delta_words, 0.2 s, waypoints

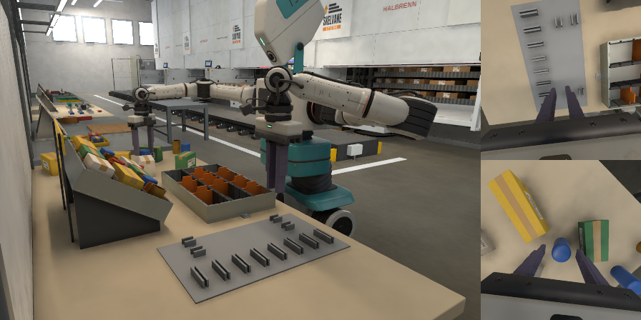R -440 350 1497, 0 100 0, 48 0 87, 78. L 90 272 795, 0 100 0, -52 0 85, 24. Base. Camera 1259, 0 25 97, 100 -1 0

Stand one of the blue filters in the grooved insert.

R right 0 tipaway 0 close 40 L right 0 B500500500
